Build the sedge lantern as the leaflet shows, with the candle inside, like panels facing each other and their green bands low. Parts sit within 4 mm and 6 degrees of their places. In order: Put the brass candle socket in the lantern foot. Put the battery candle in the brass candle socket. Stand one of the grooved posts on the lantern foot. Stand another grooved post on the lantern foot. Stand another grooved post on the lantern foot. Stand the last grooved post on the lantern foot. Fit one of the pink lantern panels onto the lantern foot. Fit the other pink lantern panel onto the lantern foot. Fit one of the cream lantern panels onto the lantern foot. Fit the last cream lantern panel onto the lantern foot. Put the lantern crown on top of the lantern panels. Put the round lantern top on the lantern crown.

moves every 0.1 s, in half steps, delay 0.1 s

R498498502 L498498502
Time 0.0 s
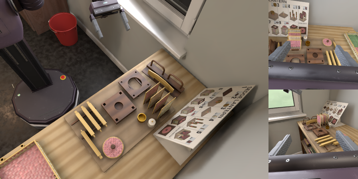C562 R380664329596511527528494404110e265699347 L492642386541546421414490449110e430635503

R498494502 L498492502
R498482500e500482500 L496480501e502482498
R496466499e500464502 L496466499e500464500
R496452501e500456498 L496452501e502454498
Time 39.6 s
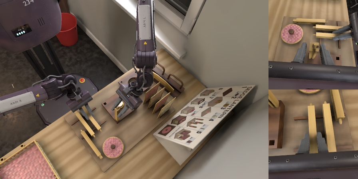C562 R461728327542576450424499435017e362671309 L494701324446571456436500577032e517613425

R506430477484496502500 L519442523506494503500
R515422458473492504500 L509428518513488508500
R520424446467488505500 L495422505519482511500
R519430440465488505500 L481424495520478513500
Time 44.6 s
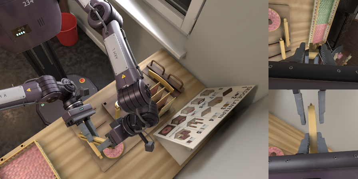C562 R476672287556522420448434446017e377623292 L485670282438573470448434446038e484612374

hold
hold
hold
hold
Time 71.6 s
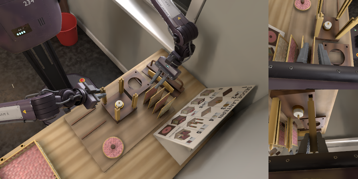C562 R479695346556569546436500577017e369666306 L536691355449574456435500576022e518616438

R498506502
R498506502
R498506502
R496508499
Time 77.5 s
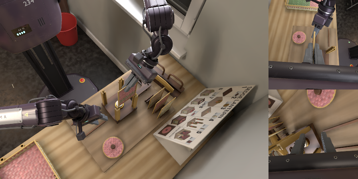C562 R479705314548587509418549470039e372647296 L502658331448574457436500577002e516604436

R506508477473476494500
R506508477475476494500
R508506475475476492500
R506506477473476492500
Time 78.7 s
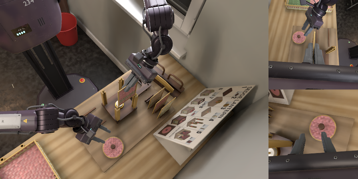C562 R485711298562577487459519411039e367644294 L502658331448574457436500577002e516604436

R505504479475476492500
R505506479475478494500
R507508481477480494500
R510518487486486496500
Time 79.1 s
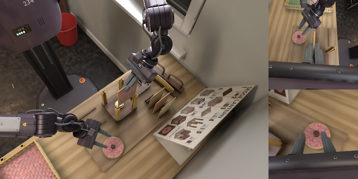C562 R487712293568572484476502403039e365643293 L502658331448574457436500577002e516604436

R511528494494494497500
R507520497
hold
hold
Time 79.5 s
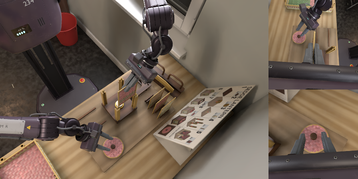C562 R488716292569570484478500402039e367645294 L502658331448574457436500577002e516604436

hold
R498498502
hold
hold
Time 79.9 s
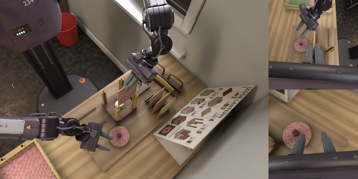C562 R488716292569570484478500402039e367645294 L502658331448574457436500577002e516604436

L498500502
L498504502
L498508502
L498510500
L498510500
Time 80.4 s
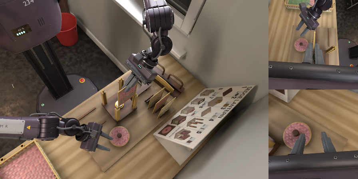C562 R488716292569570484478500402039e367645294 L502659331448574457436500577002e516605436

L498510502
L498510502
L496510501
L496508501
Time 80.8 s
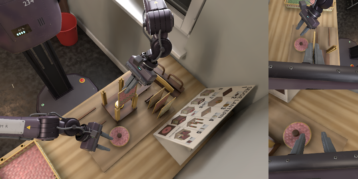C562 R488716292569570484478500402039e367645294 L502662331448574457436500577002e516606436

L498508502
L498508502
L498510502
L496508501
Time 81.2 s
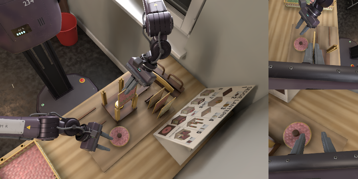C562 R488716292569570484478500402039e367645294 L502664331448574457436500577002e517607436

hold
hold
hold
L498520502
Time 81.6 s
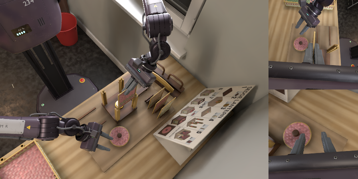C562 R488716292569570484478500402039e367645294 L502665331448574457436500577002e517607436

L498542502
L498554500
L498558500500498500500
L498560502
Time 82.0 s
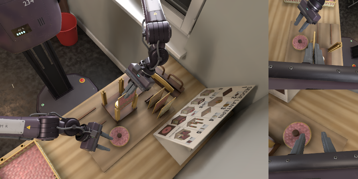C562 R488716292569570484478500402039e367645294 L502676331448574457436500577002e517611435

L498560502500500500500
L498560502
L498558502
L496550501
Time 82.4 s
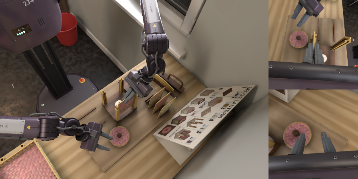C562 R488716292569570484478500402039e367645294 L502690331448574458436499577002e518616434

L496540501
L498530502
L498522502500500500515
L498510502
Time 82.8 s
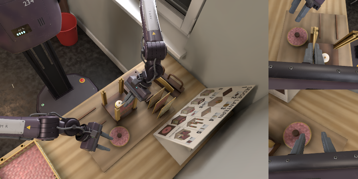C562 R488716292569570484478500402039e367645294 L502697331448574457436499577002e518619432

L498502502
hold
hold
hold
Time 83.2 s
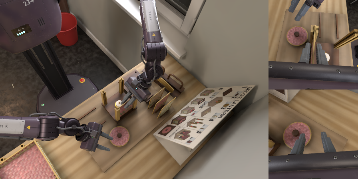C562 R488716292569570484478500402039e367645294 L502698332448574457436499577017e518620432

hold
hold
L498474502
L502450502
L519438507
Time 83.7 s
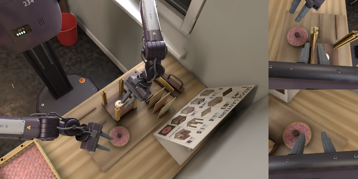C562 R488716292569570484478500402039e367645294 L503693332448574457436499577017e518618433

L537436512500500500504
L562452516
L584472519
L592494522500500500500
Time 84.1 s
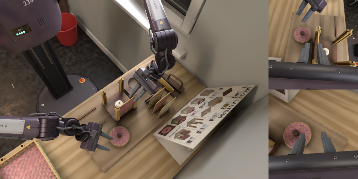C562 R488716292569570484478500402039e367645294 L516683335448574457436499577021e517612433

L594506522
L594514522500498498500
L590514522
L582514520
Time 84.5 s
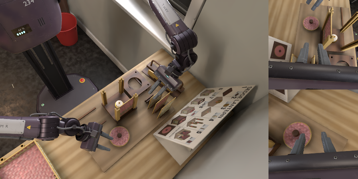C562 R489716292569570484478500402039e367645294 L538685340448574457435499576021e516611423

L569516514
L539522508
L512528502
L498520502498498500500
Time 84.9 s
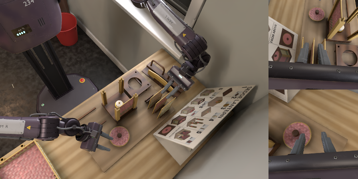C562 R489716292569570484478500402039e367645294 L548690341448574457436500576021e514615413

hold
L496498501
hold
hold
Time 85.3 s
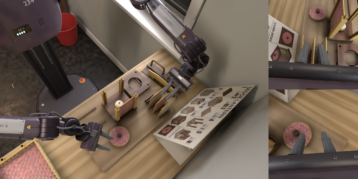C562 R488716292569570484478500402039e367645294 L548691341449574456435500576021e514616413

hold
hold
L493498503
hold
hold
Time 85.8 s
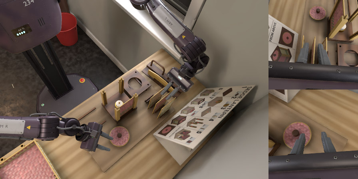C562 R488716292569570484478500402039e367645294 L548691341449574456435500576021e514616414

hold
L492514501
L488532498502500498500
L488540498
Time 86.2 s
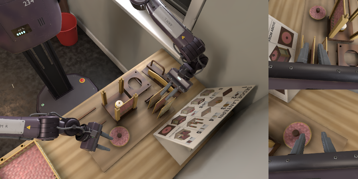C562 R488716292569570484478500402039e367645294 L547695341449574456435500576021e514618413

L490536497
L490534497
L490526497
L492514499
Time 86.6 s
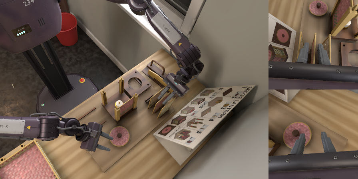C562 R488716292569570484478500402039e367645294 L546703340449574457435500576021e514622412

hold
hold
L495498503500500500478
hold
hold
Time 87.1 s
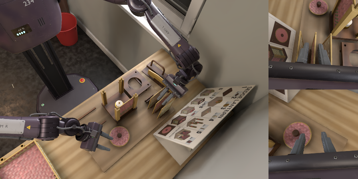C562 R488716292569570484478500402039e367645294 L546704340449574457435500576021e514623412

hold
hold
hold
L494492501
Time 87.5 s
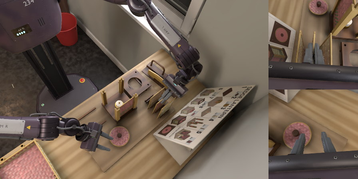C562 R488716292569570484478500402039e367645294 L546704340449574457435500576002e514623412

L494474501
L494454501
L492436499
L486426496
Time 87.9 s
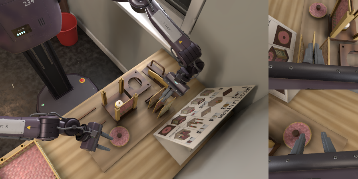C562 R489716292569570484478500402039e367645294 L546695339449574456435500576002e514617414

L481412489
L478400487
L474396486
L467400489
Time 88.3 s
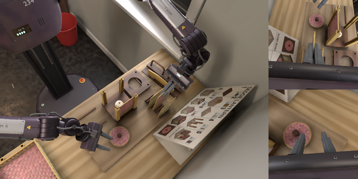C562 R488716292569570484478500402039e367645294 L542674337449574456435500576002e514605418

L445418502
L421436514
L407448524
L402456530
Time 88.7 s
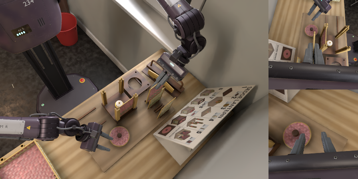C562 R488716292569570485478500402039e367645294 L527659339450575456435500576002e515599433

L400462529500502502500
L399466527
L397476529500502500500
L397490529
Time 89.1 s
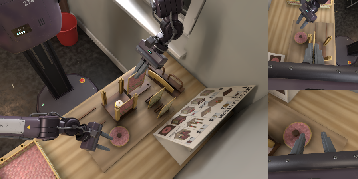C562 R488716292569570484478500402039e367645294 L506653345449574457435500576002e514602449

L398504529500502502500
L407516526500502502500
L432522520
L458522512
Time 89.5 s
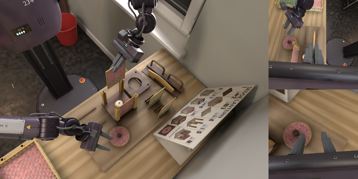C562 R488716292569570484478500402039e367645294 L487655351449574457436500577002e513607458

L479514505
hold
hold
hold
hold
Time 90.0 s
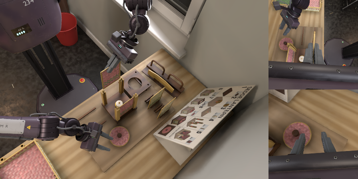C562 R488716292569570484478500402039e367645294 L485657352448574457436500577002e513608459

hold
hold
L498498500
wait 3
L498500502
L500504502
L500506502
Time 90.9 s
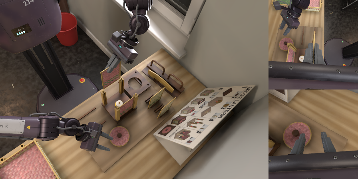C562 R488716292569570484478500402039e367645294 L485658352448574457436500577002e513608459

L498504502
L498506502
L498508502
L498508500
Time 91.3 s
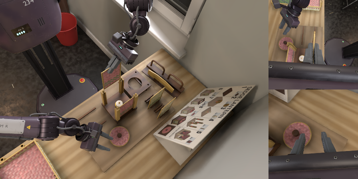C562 R488716292569570484478500402039e367645294 L486660352448574457436500577002e513609459

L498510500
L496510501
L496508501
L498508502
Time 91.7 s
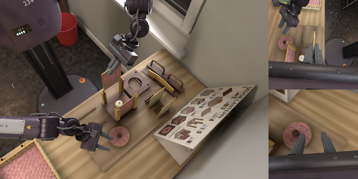C562 R488716292569570484478500402039e367645294 L486662352448574457436500577002e513609459

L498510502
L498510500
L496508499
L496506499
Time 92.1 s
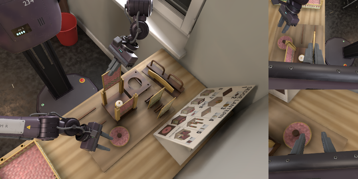C562 R488716292569570484478500402039e367645294 L486664352448574457436500577002e514610458

hold
hold
hold
L498518502
L498540502
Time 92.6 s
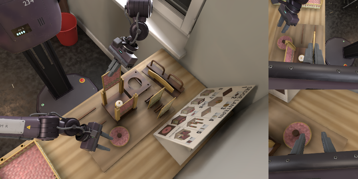C562 R488716292569570484478500402039e367645294 L486665352448574457436500577002e514611458

L498554502
L498560500
L496562501
L496560501
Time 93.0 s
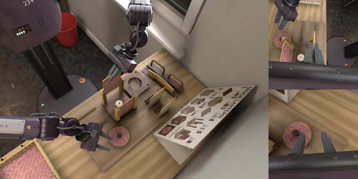C562 R488716292569570484478500402039e367645294 L486678352448574457436500577002e514614457

L498560502
L498558502
L498550502
L498540500e505502483
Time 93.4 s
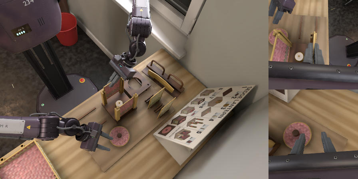C562 R488716292569570484478500402039e367645294 L486691352448574457436500577002e515617455

L498530500
L498522502500500500515
L496512501
hold
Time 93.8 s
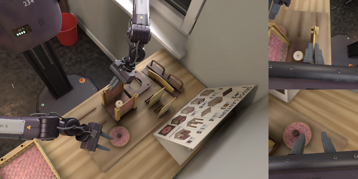C562 R488716292569570484478500402039e367645294 L486698352448574457436499577002e516618453

hold
hold
hold
L498498502
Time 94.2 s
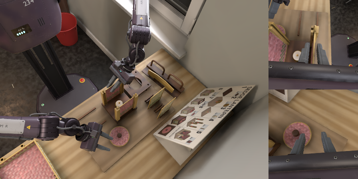C562 R488716292569570484478500402039e367645294 L486698352448574457436500577017e516618453

hold
hold
hold
L500472502
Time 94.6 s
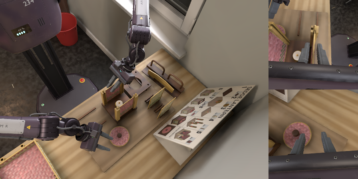C562 R488716292569570484478500402039e367645294 L486698352448574457436500577017e516618453

L506446503498500500504
L532444501
L563456499
L587476497
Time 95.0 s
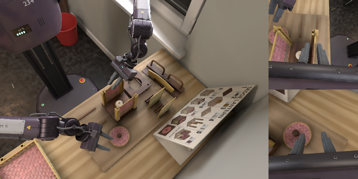C562 R488716292569570484478500402039e367645294 L491688352448574456436501577021e515615456

L602492493500498500500
L606500494
L606500494
L606500496
